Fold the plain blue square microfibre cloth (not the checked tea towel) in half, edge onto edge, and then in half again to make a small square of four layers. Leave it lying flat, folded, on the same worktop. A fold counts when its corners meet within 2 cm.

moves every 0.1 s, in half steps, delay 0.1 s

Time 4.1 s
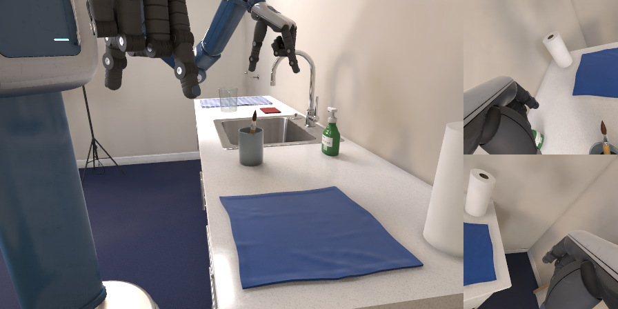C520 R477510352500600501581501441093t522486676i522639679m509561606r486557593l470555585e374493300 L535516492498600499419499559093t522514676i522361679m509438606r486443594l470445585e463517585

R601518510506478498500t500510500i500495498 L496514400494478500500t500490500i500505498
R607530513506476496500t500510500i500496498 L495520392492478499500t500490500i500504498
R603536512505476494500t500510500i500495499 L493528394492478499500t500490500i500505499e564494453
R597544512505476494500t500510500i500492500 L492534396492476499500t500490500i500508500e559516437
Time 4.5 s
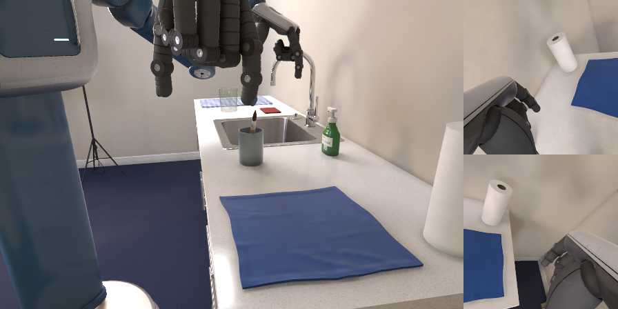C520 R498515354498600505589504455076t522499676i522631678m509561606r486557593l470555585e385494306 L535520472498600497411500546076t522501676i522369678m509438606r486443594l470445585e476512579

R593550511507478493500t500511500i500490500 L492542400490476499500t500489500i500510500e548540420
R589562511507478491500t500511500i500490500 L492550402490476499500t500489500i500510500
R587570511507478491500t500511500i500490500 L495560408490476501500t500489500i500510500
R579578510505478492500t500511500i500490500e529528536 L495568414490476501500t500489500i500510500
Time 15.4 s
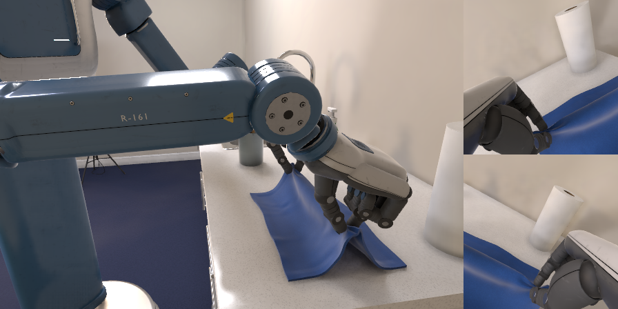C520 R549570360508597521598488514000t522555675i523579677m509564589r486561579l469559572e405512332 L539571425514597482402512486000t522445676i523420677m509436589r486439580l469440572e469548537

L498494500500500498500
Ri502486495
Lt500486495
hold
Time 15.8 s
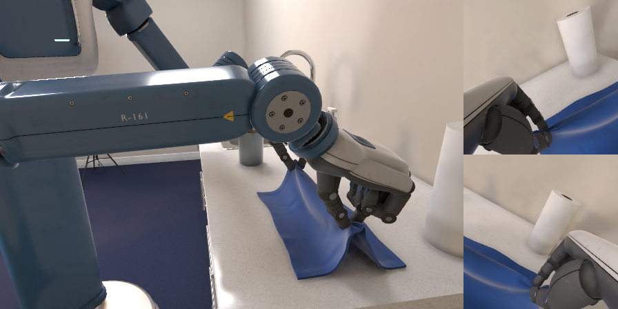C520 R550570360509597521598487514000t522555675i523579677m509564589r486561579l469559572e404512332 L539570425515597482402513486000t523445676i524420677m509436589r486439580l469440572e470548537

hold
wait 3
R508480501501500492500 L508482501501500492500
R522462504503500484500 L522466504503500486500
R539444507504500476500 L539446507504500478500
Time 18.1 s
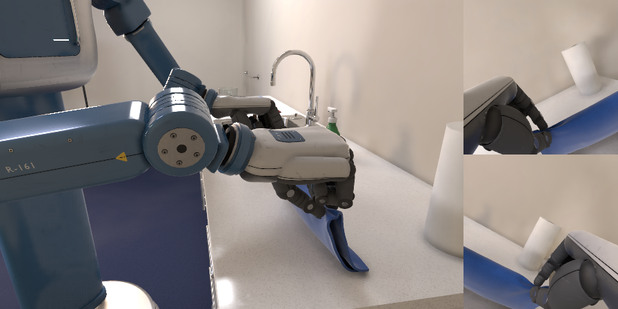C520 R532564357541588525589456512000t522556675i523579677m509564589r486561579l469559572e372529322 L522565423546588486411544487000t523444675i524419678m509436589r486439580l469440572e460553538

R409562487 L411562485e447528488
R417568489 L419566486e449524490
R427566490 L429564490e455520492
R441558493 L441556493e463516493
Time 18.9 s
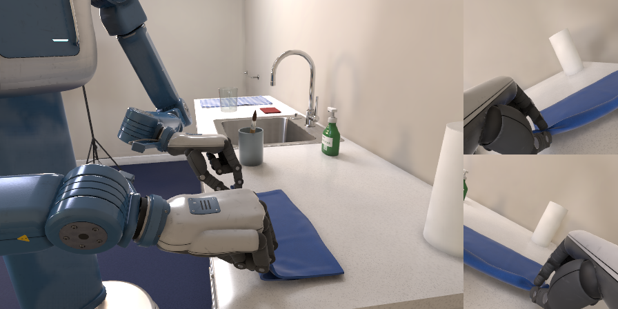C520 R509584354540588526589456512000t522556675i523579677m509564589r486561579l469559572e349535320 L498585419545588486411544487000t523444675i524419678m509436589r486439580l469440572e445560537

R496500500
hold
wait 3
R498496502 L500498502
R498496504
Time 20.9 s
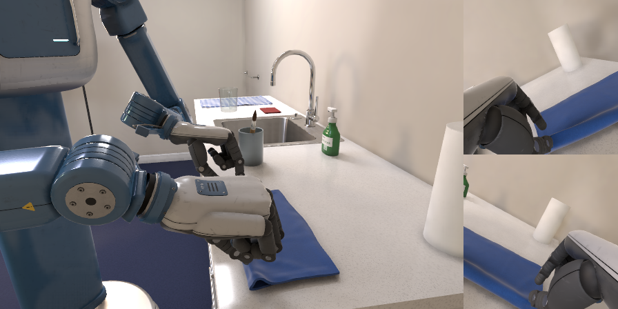C520 R509579354532592524593465513004t521547677i522585678m509561603r486557592l470556583e353532318 L498580420537592485407535487005t521452677i522414678m509438600r486442589l470445583e445560536

R488470499500500504500t500491500i499509500m500501502r500500502 L488470499498500504500t500509500i499491500m500500503r500500503l500500502e509500487
R490460501498498504500 L492462499498502504500m500500503r500500503
R493470509494490500500 L504470494500510506500m500500502r500501502
R495486518490480497500 L515486489502520506500i500499500m500501502r500501502
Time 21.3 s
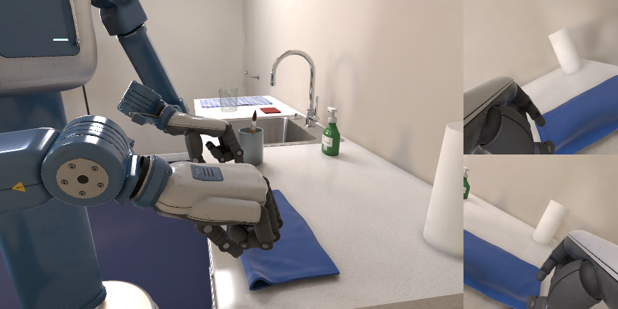C520 R507573354529593523593467516017t521539677i522593678m509562605r486557594l470555584e353529316 L497574419534593484406532489018t521461676i521406678m509438604r486442592l469445585e447559535

R498496528485472493500 L529494484504530506500
R499494534483468491500 L537492481505536508500
R497492538483466491500 L538490479505538508500e571456532
R495492537483464491500 L536490477503540508500
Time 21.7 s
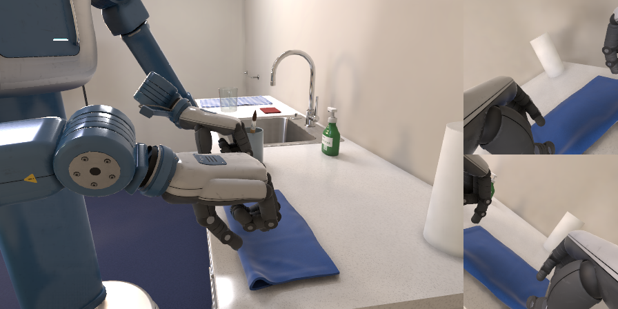C520 R506572360530594519585465539018t521539677i522593678m509562605r486557594l470555584e356525313 L503574414525595482405527512018t521461676i522406678m509438606r486443593l469445585e458553539

R497492534483464489500 L536488477503540508500
R497494534483464489500 L536488477503540508500
R495494535483466491500 L536488475503538508500
R495494535483466491500 L536488475501538508500
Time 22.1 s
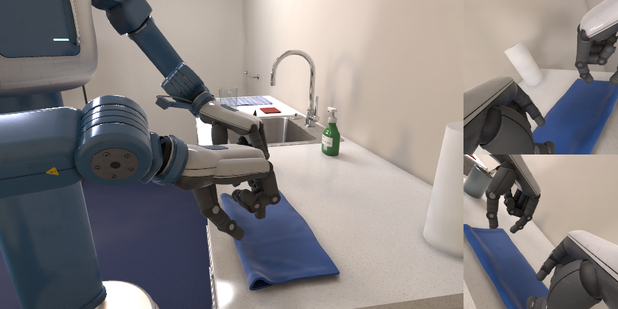C520 R506571367533593514570466563018t521539677i522593678m509562605r486557594l470555584e361523313 L510572409514597480410521539018t521461676i522406678m509438606r486443593l469445585e472543544

R495494537483466491500 L536488475501540508500
R495496537483464491500 L536490477503540508500
R495496535483466491500 L538490475503538508500e565442505
R495498533483466491500 L538492475501538508500
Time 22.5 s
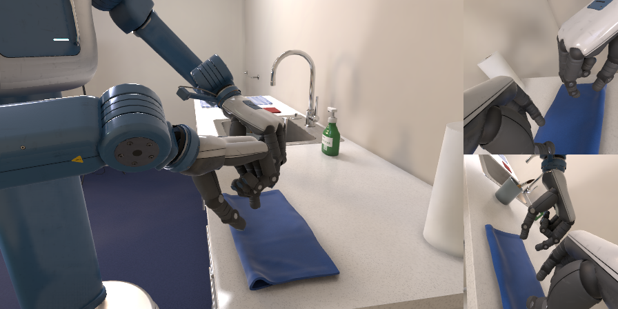C520 R506571374536593511550471582018t521539677i522593678m509562605r486557594l470555584e366522313 L517571404503598481423514562018t521461676i522406678m509438606r486443593l469445585e484533546

R495498535483466491500 L538494473501538508500
R495502535483466491500 L538496473503538508500
R495506533483466491500 L536500473503538508500
R496510530483466491500 L536502475503538508500
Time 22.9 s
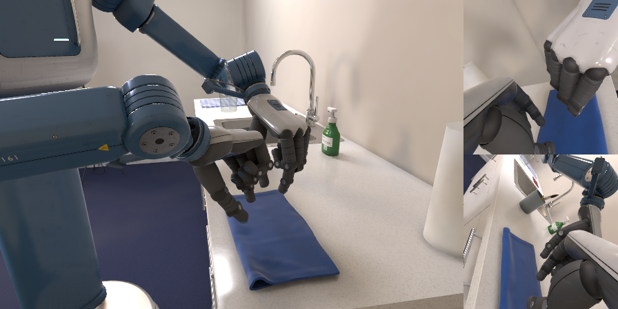C520 R506572381541591508527480594018t521539677i522593678m509562605r486557594l470555584e372521315 L524571398493599485442508581018t521461676i522406678m509438606r486443593l469445585e495523542

R496512528483466491500 L534510475501538508500
R494518527483466491500 L532514475501538508500
R494522523483466491500 L528524478503536508500
R493524517483466493500 L525526482503536508500
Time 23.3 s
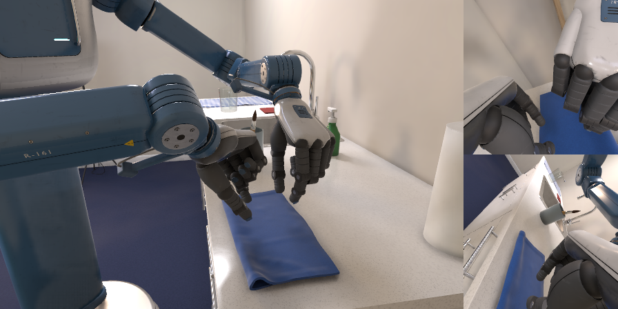C520 R506576386545589508502491600018t521539677i522593678m509562605r486557594l470555584e378520318 L531575394484598491466503594018t521461676i522406678m509438606r486443593l469445585e502518534

R495520510483470493500 L515526487503532508500
R496512504485476493500 L507516491502526506500
R496506500492486497500 L500508498500516502500
hold
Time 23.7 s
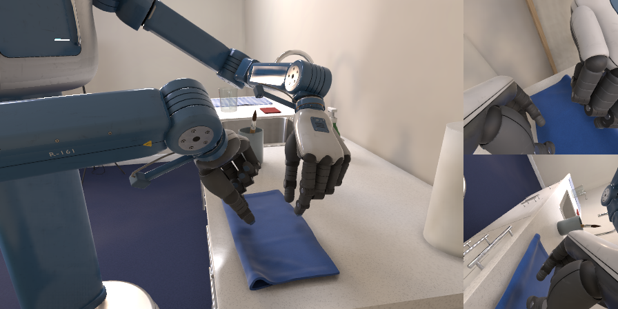C520 R506579387548587507484501599018t521539677i522593678m509562605r486557594l470555584e382519319 L533579392478598497484500599018t521461676i522406678m509438606r486443593l469445585e505517527

hold
hold
hold
L498498498
L498498496
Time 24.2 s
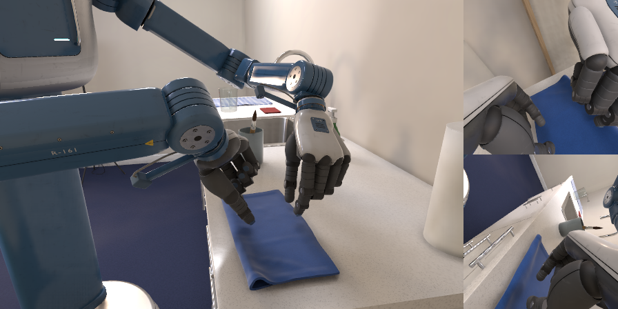C520 R506579388547588507484500599018t521539677i522593678m509562605r486557594l470555584e382519319 L533579392479598496484501599018t521461676i522406678m509438606r486443593l469445585e505517527

R496498498
hold
hold
L496498498
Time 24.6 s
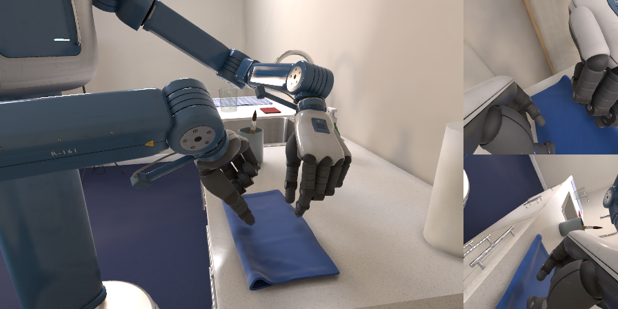C520 R506579387547588507484500599018t521539677i522593678m509562605r486557594l470555584e382519319 L533579392479598496484501599018t521461676i522406678m509438606r486443593l469445585e505517527

hold
R492504501500498500500 L492504499
R484512501 L484516501502498500500
R482524501500498500500e496506502 L480528502
R488530499 L486532499500498500500
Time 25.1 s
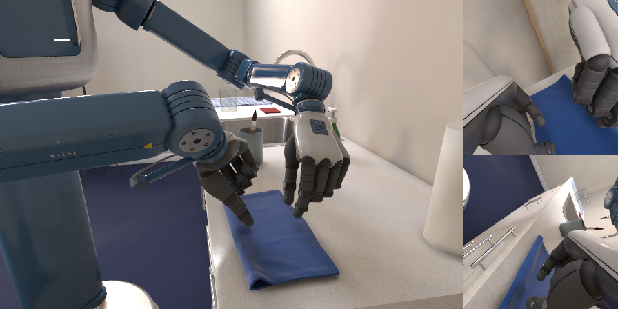C520 R504581388547588508483500599018t521539677i522593678m509562605r486557594l470555584e380520319 L531582392478598497483500599018t521461676i522406678m509438606r486443593l469445585e504519527

R496530498 L494532498
R498528500 L498530500
R498520500 L498520500
hold
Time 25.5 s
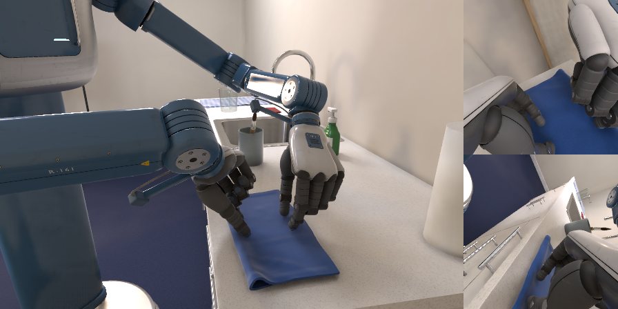C520 R504588388547588508483500599018t521539677i522593678m509562605r486557594l470555584e380522321 L530588392478598496483500599018t521461676i522406678m509438606r486443593l469445585e502521526

L496500500
Li499499500
hold
R496502500t501501500 L498502500t499499500
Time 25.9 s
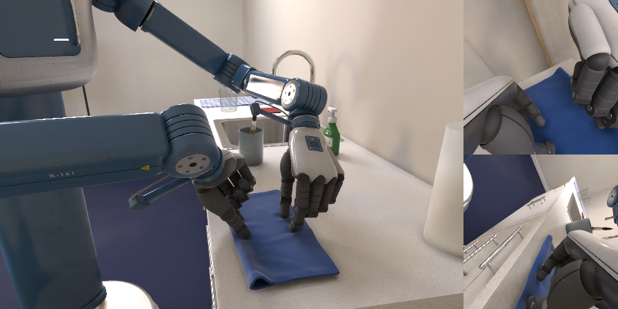C520 R503588388547588508483500599017t521539677i521593678m509562605r486557594l470555584e380522321 L530589392478598496483500599017t522461676i522407678m509438606r486443593l469445585e502521526

R496504500
R496506500t501502500i500499500 L498504500t500497500i500503500
Rt501508499i501494499m500499499r500500499l500500499 Lt500496499i500504499l501500499
Rt502514497i502488497m500499495r500500496l501500496 Lt500490498i501511498m500500496r500499497l501499497
Rt502517496i502485496 Lt501484496i502516495m500501495r500500496l501499496
Rt502514496i502487496m500500495r500500496l501501496 Lt500485496i502514496m500500495r500500496l501499496
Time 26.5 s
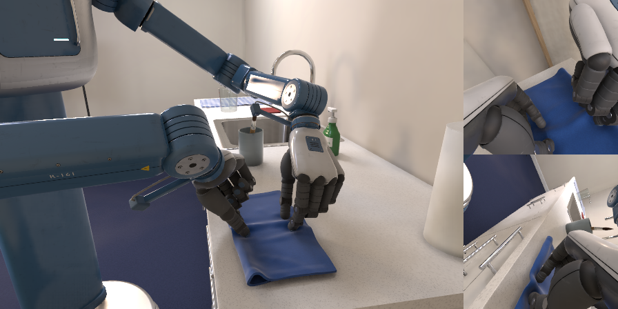C520 R504588388547588508483500599000t521551674i523583676m509561601r486557590l470555581e380522321 L531589392478598496483500599003t523452675i523417676m509439602r486442591l470444582e502521526

Ri501491497m500500495r500500496l501501496 Lt500489497i502510497m500500495r500500496l501499496
Rt502508498i501491498r500500496 L496500500m500500495r500500496l501499497
R496504498m500500496r500501496l500501497 Li501507498m500500496r499499496l500499497
Rt502508498i501490498m500500496r500501496l500501497 L496502500t499492498i500508498m500500496r499499496l500500497
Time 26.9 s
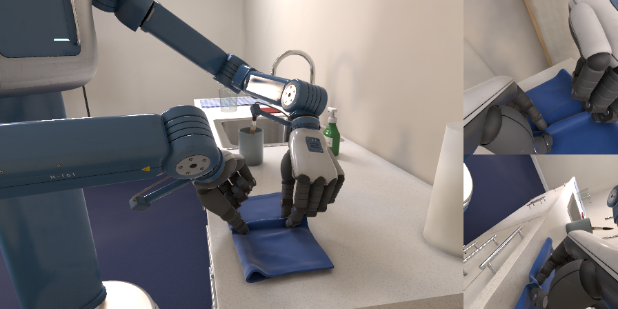C520 R504588388547588508483500599000t521554674i523582676m509562596r486557586l470557577e380522321 L530589392478598496483500599000t524447674i524421675m509439596r486442586l470442578e502521526

Rt502509498i502489497m500500496r499501496l500501497 Li501508498m500500496r500499496l500499497
Rt502510497m500500496r499501496l500501497 Lt499491498i501509498m500500496r500499496l500499497
Ri502488496m500501497 Lt500490497m500499497l500499497
Rt502509497m500501497r500502498l500501498 Li502510497m500498498r499498498l500499498
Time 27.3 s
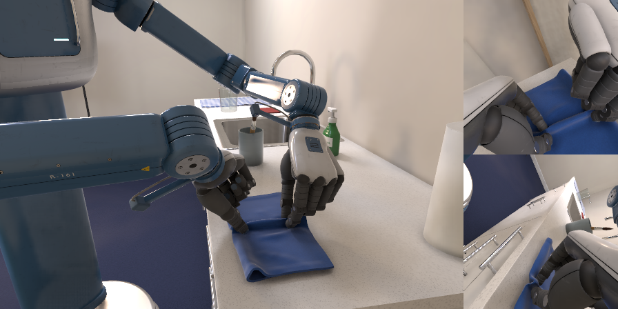C520 R503588388547588508483500599000t521556674i523581676m509562591r486558581l469558573e380522321 L530589392479598496483500599000t523447674i523422676m510438591r486441581l469441574e502521526

R496498498t502509498m500502498l500501499 L498494500t500489497m500498498
R496488498 L498486500
R496480498t502504499i501493498m500500503r500500502l501499502 L496478500t499493498i500505498m500500503r500500502l501501502
R496474500t501496501i500501500m499500506r500498509l501497508 L496474500t498501501i499498501m500505506r500501505l502504505
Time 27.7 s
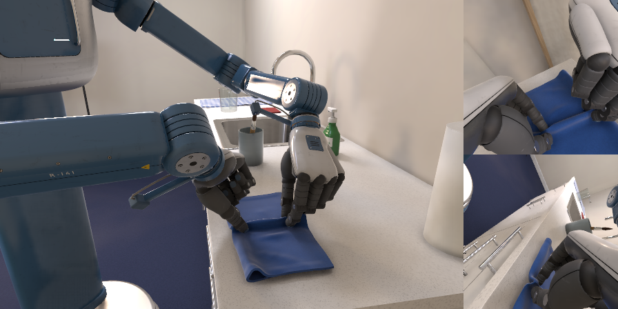C520 R503587388547588508483500599000t521556674i523581677m509564590r486559580l469559573e380522320 L530587392478598496483500599000t523447675i524421676m510436590r486440581l469441573e502521527

R496476500t501487502i499509501m499498513r500498508l501498507 L496476500t498510502i498489502m499502513r500503511l501503510
R498484500t500485502i498512501m500499507l501498509 L496482500t498513502i498487502m499500511r500502509
R498492498t500488502m500500504r500500503l500499506 Lt499511501i499489501r500501506l500501505
Rt500495501i499504501m500500503r500500503l500499503 Lt500505500i499496500m500500503r500500503l500500502
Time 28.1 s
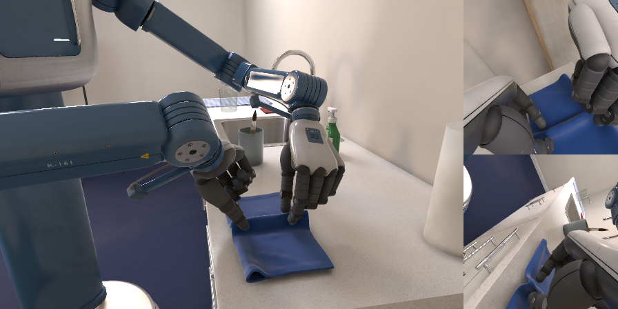C520 R503584388547588508483500599014t521541676i522591678m509562600r486557589l470555583e380521319 L530584392479598496483500599014t521459677i522408678m509438603r486443592l470444583e503520527

Rt500499500i500501500m500500503r500500503l500500501 L498498500t500501500m500500502r500500502l500500502
Rm500500503r500500503 Lt500499500i499501500
Ri500499500m500500503
Li500501500l501500500
hold
L496498502
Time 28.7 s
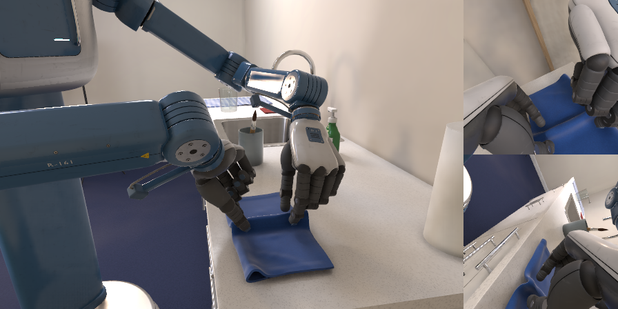C520 R503583388547588508483500599015t521541676i522593678m509562605r486557593l470555584e380520319 L530584392478598496483500599015t521459677i521408678m509438605r486443593l470444585e503520527

hold
hold
hold
R496504502t500497500i500503500 L498504498t500503500i500497500
R496510502 L498510496500502500500
